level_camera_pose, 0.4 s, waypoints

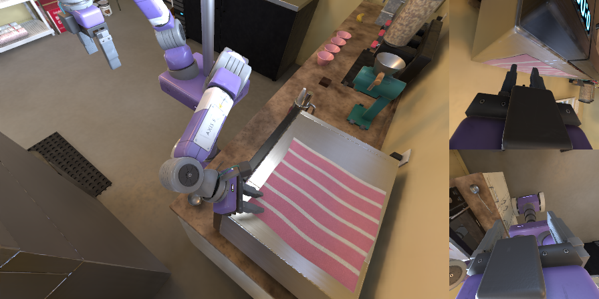R -317 343 517, 0 100 0, -79 0 61, 94. L 111 501 166, 79 61 -3, 4 0 100, 31. Camera 825, 5 84 54, 100 -6 0
R421586379500600500421500561094 L528625291579561497504500600031

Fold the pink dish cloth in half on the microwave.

L528628291579561497504500600030
